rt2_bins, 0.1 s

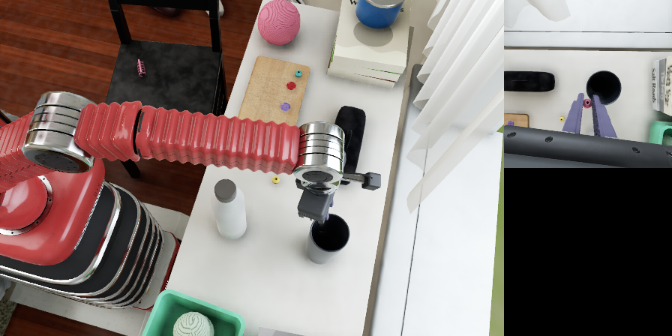R 761 118 210, 16 3 -99, -12 -99 -5, 18. Camera 699 -192 1113, -11 37 -92, 96 26 -1

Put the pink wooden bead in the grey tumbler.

0 133 120 130 128 132 126 224
